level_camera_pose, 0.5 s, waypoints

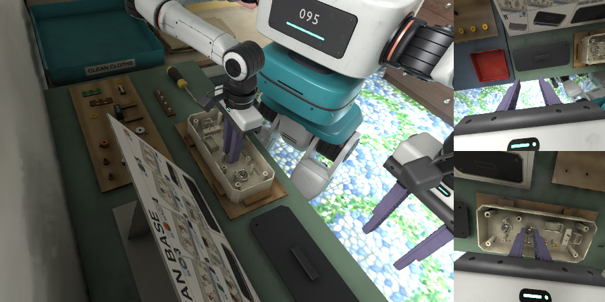R 60 555 496, 0 100 0, -48 0 88, 22. L 273 394 194, 0 100 0, -47 0 88, 50. Base. Camera 583, 7 74 67, 100 -9 0
R515639374500600500452500588022 L568599298500600500453500588050 B500500500

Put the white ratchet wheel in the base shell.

R515635374500600500452500588026 L568598298
